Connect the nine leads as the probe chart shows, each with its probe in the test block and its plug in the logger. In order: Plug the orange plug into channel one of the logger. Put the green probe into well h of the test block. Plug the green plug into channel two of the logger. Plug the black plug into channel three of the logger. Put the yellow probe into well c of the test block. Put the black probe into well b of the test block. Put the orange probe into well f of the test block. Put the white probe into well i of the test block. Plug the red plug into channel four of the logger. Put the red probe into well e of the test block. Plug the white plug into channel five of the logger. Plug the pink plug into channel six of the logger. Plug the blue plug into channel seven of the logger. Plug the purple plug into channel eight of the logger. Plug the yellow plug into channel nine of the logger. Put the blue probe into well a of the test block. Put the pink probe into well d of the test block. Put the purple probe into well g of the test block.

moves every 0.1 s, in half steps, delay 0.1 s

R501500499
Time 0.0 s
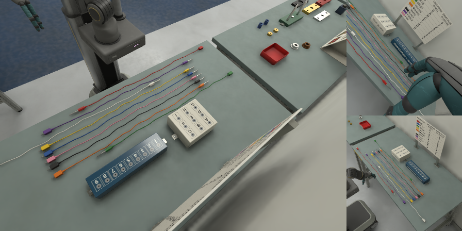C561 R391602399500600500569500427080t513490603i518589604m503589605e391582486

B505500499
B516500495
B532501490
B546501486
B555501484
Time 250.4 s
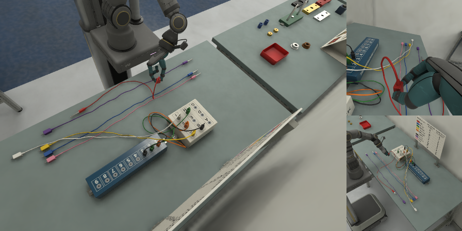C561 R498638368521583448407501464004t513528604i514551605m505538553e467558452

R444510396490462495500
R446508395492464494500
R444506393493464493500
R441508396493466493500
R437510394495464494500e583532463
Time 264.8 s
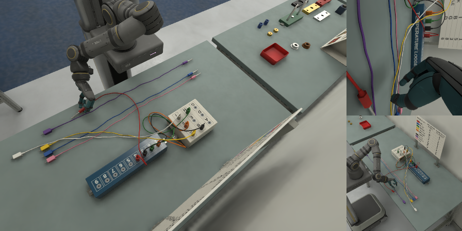C561 R421669353457573447578500437010t513523605i513556605m505537562e486597400

R479538522
hold
hold
R500500500500500500500
hold
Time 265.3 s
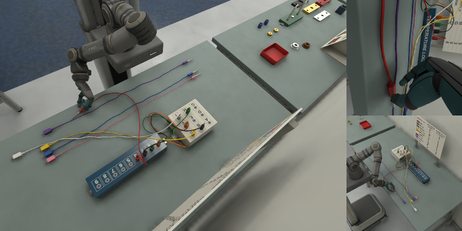C561 R417675357457571445579501439010t513523605i513556605m505537562e483600396

hold
R501504499
R504508499
R503518500e500516494
R501524501
hold
R500512500
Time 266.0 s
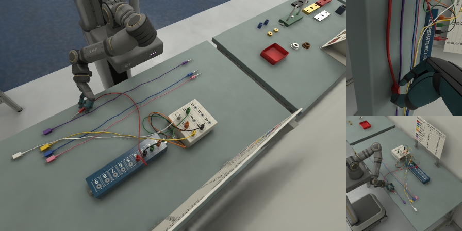C561 R417678357457571445579501438010t513523605i513556605m505537562e483602395

hold
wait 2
Rt500501500i500499500
Rt501508498i501493498m500500499
Rt502514496i502486496m500500497
R500502497t502517494i503483494
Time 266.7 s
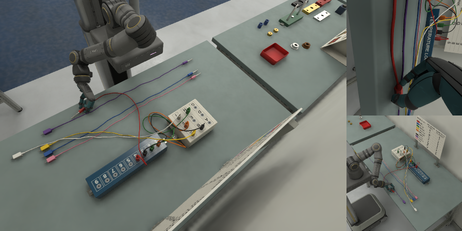C561 R418679357457571445579500439005t512527604i513553605m506537561e483603395

Rm500500497
Rt502513496m500500497
hold
Ri502486495m500500497
hold
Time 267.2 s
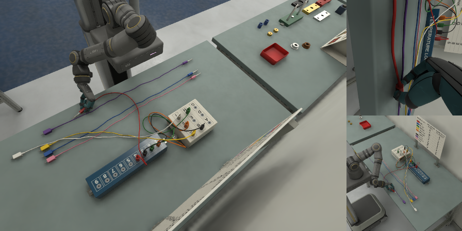C561 R418679357457571445579500439001t512530603i513551604m506537555e483603395

hold
R499494499m500500498
R499484499
R501470501
R505460506t502508498i502491498m500501499
R510452510t501504499i501495499
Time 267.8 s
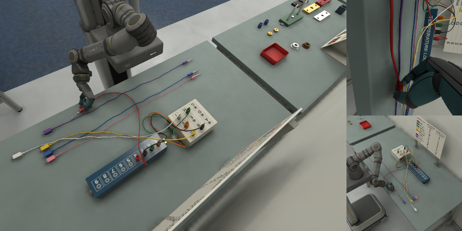C561 R418675357457571445579501439002t512530603i513551604m506537553e484600397

R512452513
R511464512
Rt501505499i500493498
hold
hold
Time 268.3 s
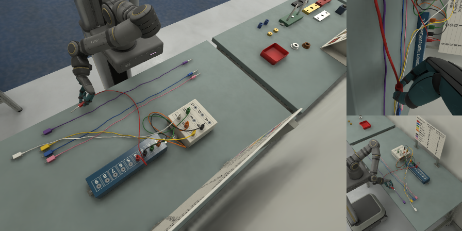C561 R420668359457571445579501439003t512529604i513551605m506538553e487596401

hold
R506492492504504496500t502507498
R515482484509508492500
R525470471515514484500e526474536
R534462463521518478500
R538460459525522474500
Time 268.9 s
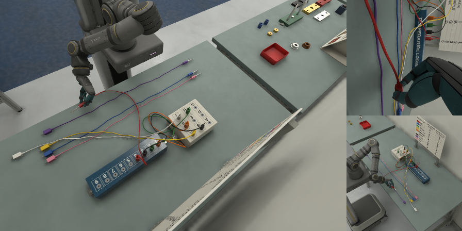C561 R422666356458576451576500435003t513529604i513551605m506538553e490592405

R541460459525522474500
R538462462525524474500
R538462462525524474500
R537462463526524473500e501482518
R535462464524524473500
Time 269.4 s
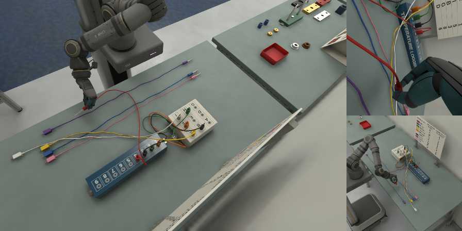C561 R430659349468590472564499423003t513529604i513551605m506538553e492586412

R534464469521524470500
R538468473517526468500
R539468477513526466500
R542468480511526468500
R543470485510526466500t500506498
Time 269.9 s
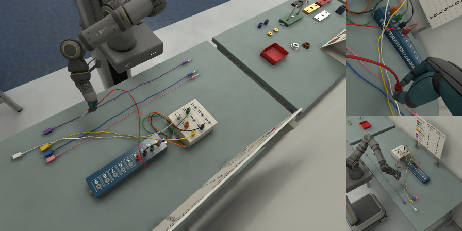C561 R439652344485598489550498413003t513529604i513551605m506538553e491583414

R546472487511526465500
R547476492511528465500
R548478493511526465500i501492498
R553480495510526466500i501493498e508492517
R553480495510526466500
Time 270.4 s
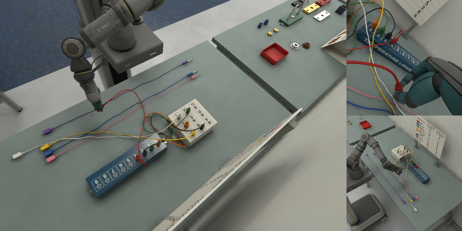C561 R449647342508600497531495405002t512529604i513551605m506538553e490580418

R555480495511526465500
R555480495511528465500t501507498
R558480495511526465500t501509498i501491497
R560480496511528468500t502510497i502489496
R564478498508526468500t502512496i502488495
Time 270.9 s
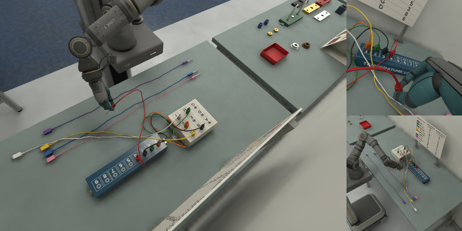C561 R461642341531595501512497401002t512529604i513551605m506538553e492578422

R569476498507528469500t502513495i503486495
R575474501502528470500t502515494i503485494e524496555
R583472507500528473500t501510497i501490497
R589472513497528476500t501504499i500494498
R591474516495526477500
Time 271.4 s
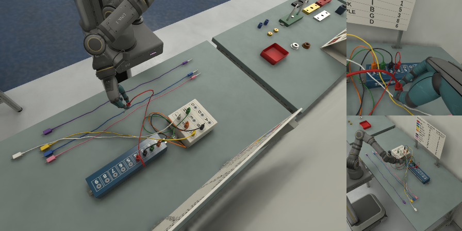C561 R477637342550587496492500400001t512530604i514551605m506538553e496577434

R593476517495526480500e529514587
R593478520495524480500t502506498
R596478520496524481500
R598478520496522481500
R599480515496524481500t501507498i500493498e516526576
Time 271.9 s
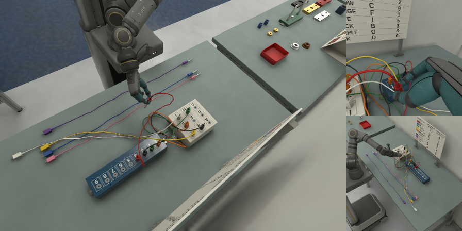C561 R496632345559579483474499403002t513529604i514550605m506538553e501580451

R602486509495524480500t501509497i501491497e502512564
R605492504496522481500t501510497i501490497e463466540
R608496498495520483500t502512496i502488496e416414504
R604498494496514487500t502510497i502490496e402402471
R599498489495510488500t501508498i501492497
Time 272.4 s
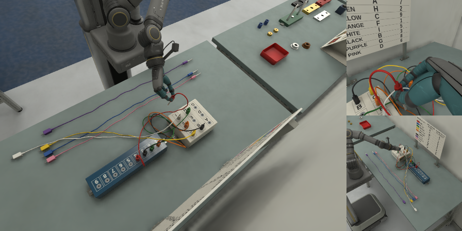C561 R517630346565570472459501409002t513530604i513550605m506538553e493572458

R598500482495508491500t501510497i501490496
R597508478495506491500t501508497i501492497
R580530477496506493500t501506498i501494498
R557552479497504494500t501508497i501492497e575564493
R536564486t501510497i501490497
